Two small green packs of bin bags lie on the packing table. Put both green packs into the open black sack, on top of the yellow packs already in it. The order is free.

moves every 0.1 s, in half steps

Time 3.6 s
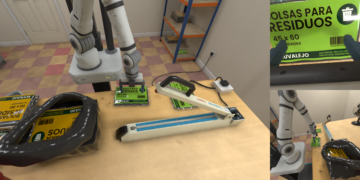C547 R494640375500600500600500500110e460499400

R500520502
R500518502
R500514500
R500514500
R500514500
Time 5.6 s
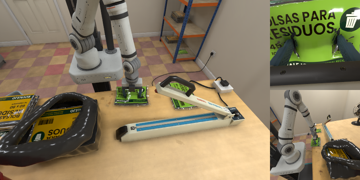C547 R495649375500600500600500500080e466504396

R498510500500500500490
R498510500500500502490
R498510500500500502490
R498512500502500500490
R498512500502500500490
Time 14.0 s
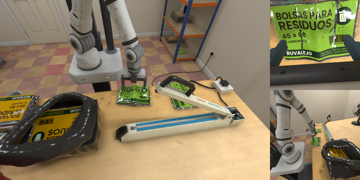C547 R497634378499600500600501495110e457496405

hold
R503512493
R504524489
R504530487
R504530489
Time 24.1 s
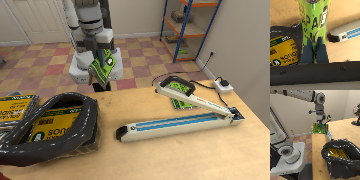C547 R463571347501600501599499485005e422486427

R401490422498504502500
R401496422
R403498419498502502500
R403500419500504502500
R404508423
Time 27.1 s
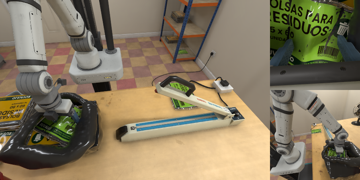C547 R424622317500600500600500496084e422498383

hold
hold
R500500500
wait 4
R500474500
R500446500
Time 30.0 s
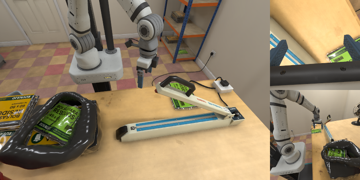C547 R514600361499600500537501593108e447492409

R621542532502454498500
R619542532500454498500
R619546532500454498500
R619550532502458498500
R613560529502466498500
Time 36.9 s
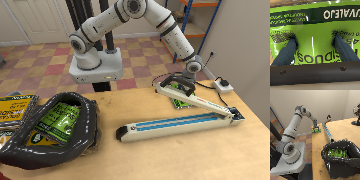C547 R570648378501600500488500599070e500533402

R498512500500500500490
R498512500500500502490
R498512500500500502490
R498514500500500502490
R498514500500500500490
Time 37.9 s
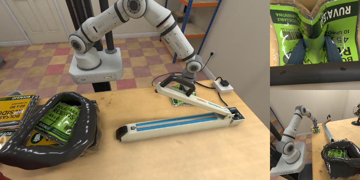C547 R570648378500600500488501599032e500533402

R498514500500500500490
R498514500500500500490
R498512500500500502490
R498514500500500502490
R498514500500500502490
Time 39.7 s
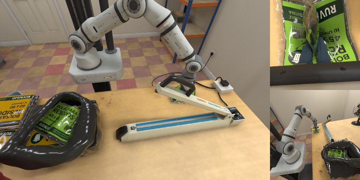C547 R570648378501600500488500599008e500533402

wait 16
R500492500
R500470500
R500452500500500502497
R498440500
R500430500500500500500
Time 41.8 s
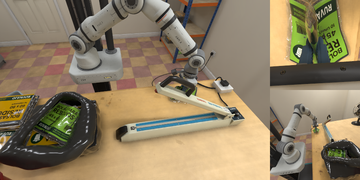C547 R570639378500600500488500599007e497528403

R498418498
R485404493
R469396487
R456396481
R448404479500500500507
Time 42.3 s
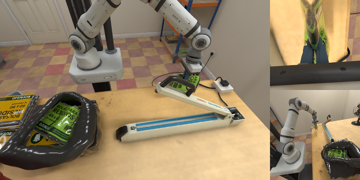C547 R564613375500600500488500599004e485514405

R452424480
R463444484
R483472493
R493492497
R500500500
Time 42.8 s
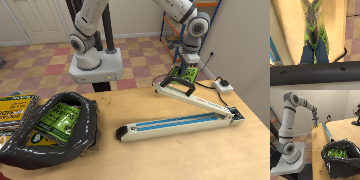C547 R556601372500600500488500599005e477507406

hold
hold
hold
hold
hold
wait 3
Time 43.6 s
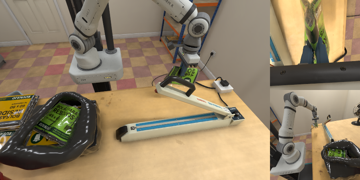C547 R556601372500600500488500599005e477507406

hold
hold
hold
hold
hold
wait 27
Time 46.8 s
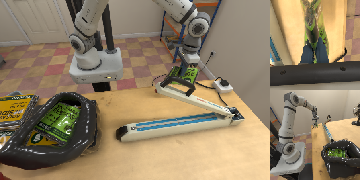C547 R556601372500600500488500599005e477507406

hold
hold
hold
hold
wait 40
R477488494500510500500
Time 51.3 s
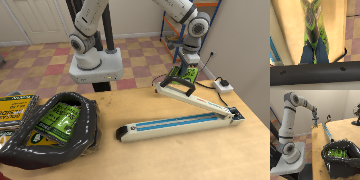C547 R556601372500600500488500599005e477507406

R449476486500522500500
R419462479500532500500
R402454474500540500500
R392450472500546502500
R385448471500550502500
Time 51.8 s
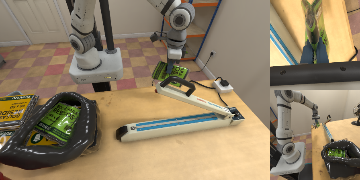C547 R535592366501600500520500598005e459497408

R383448469500550502500
R383446469500550502500
R385448469500548502500
R385448469500548502500
R385452467498550502500
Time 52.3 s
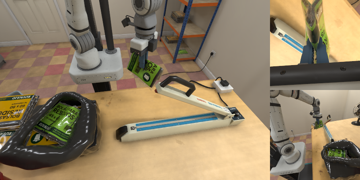C547 R504578358501600500561499579005e436489415

R384456463498550502500
R387462455500548502500
R386468449500548502500
R386474440500546502500
R388482436500544502500
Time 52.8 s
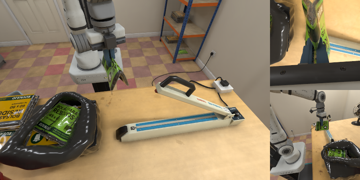C547 R473568346501600500589499545005e425487422

R391490432498544502500
R394494427498542502500
R394494425498542502500
R394498425500542502500
R396504425500542502500
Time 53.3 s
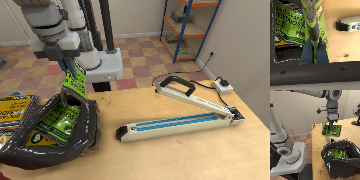C547 R444567327500600500600500507005e423487415

R401512430498538502500
R424542446498528500500
R451570466498518500500
R479588483500510502500
R495590495
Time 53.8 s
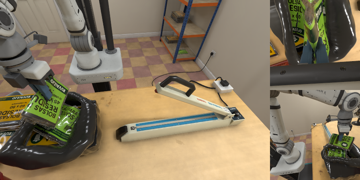C547 R426580315500600500599500483005e422490403

R500588500
R500582502498498500500
R500574500498490500500
R500564500500484500500
R500558502500482500500
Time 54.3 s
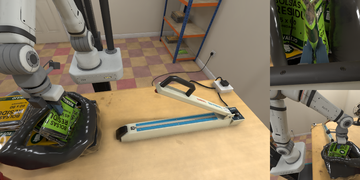C547 R426602315500600500599500489005e422493393

R500556502500484498500
R500554502500490500500
R498550500500496500514
R500542500500500500508
R500532500500500500522
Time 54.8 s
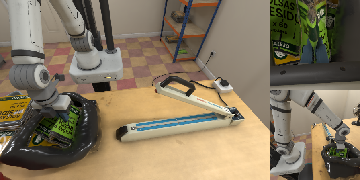C547 R426615315500600500600500497006e423496386

R500524500
R500518500500500500529
R498514500
R500510500500500500535
R500508500
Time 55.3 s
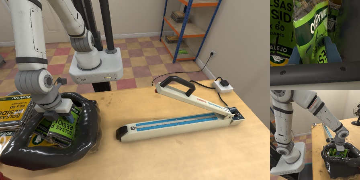C547 R426620315500600500600500497039e423497383

R498508500500500500532
R498506500
R500506500500500500527
R500506500
R500506500
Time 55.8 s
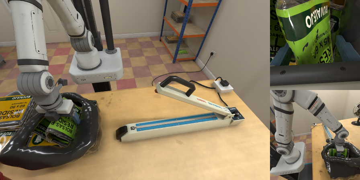C547 R426621315499600500600501497084e423498382

R500504500
hold
hold
hold
hold
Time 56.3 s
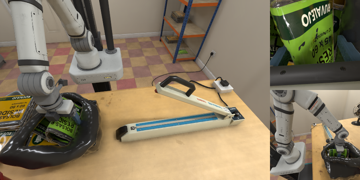C547 R426621315499600500600501497084e423498382

hold
R500480500
R500456500
R500430500
R500410498
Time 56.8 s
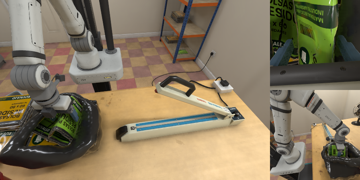C547 R426613315500600500600500497084e423495388

R500394498
R500390502500502500506
R498390513
R498394527502500500517
R496410547
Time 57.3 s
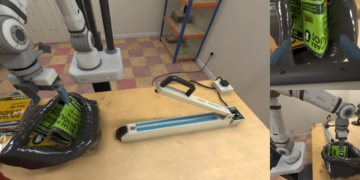C547 R426584318500600500600500497099e422490404

R496430560500500500511
R495450556500500500500
R497466541
R499484520
R499494506
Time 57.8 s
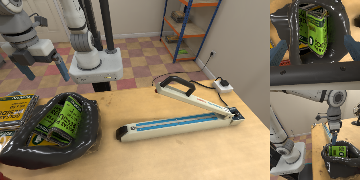C547 R425571330500600499600500497110e421487420

hold
hold
R505512491500500500488
R507524483500500500473
R508532476
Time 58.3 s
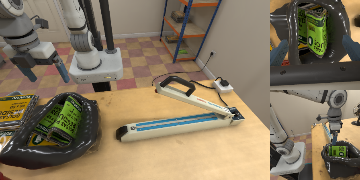C547 R426573328500600500600500497099e421487417

R508534476500502500468
R510534476
R510534474500500500471
R508534474500500500500
R508536476500502500474
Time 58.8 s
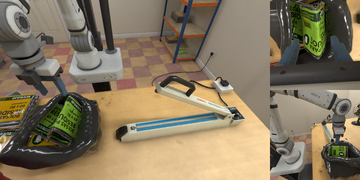C547 R428583321500600500600500496054e422489407

R508542476
R508548478500500500484
R505560483
R502568489498500500496
R499566496
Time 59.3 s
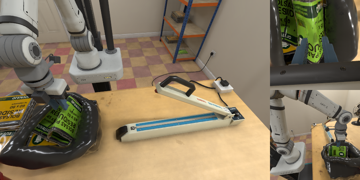C547 R430598316500600500600500495026e423492396

R496558499
R492548501
R490540502
R490536502
R490536500500500500496
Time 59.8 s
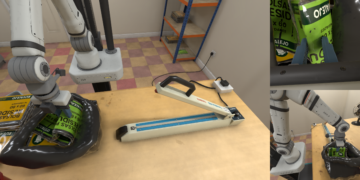C547 R428610316499600500600501496026e423495390

R490534500
R492532501
R496526501
R498522500
R500518498
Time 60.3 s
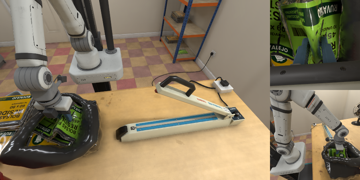C547 R426618316499600500600501495022e423497385

R500516500
R500516500
R498516500
hold
hold
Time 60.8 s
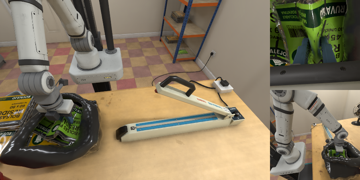C547 R426622316499600500600501495022e423498383

hold
hold
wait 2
R500506500500500498508
R500510500500500498519
R498510500
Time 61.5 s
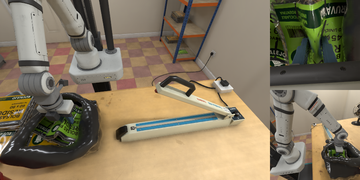C547 R426623316500600500600500495029e423498382

hold
hold
R500500500500500500511
hold
R500502498
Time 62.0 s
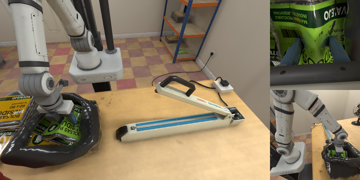C547 R426623316500600500600500495053e423498382

R500502498500500500497
hold
R500500500
R500500500500500500513
hold
R498502500
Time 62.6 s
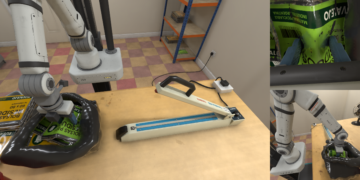C547 R426623316500600500600500495058e423498382

hold
R500500500500500500511
R500500500
hold
hold
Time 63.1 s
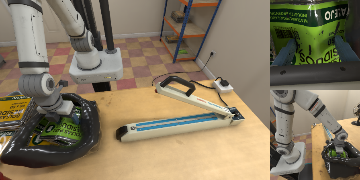C547 R425623316500600500600500495074e423498382

R500500500500498500511
hold
R498502500
hold
R498500500500500500511
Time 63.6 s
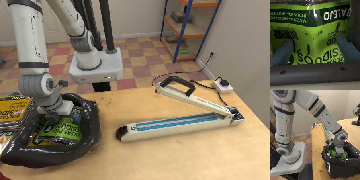C547 R425624316500600500600500496089e423499381

R500500500
hold
hold
R500500500500500498510
R498500500
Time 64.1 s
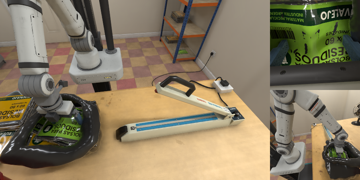C547 R425624316500600500600500496106e422499381

hold
hold
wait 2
R500478500
R500454500
R500426502
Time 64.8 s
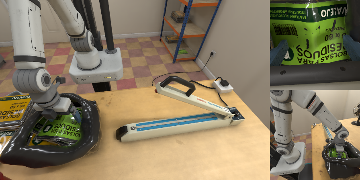C547 R425617316500600500600500496106e422497385

R500406500
R500392498
R500388500500502502504
R500388510
R498392525502500500500
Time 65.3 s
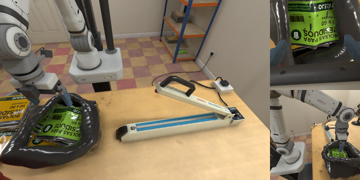C547 R425588318500600499600500495110e422491401

R496406545
R496424560
R498446557
R497462543
R498482523
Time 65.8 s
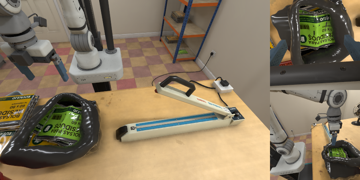C547 R424571331500600500600500495110e421487419

hold
hold
hold
hold
hold
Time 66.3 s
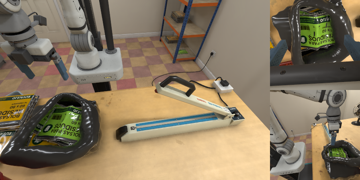C547 R424571331500600500600500495110e421487420

hold
hold
hold
hold
hold
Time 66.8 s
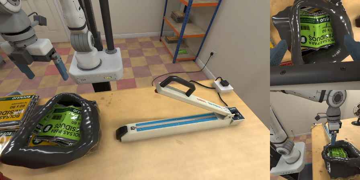C547 R424571331500600500600500495110e421487420

done
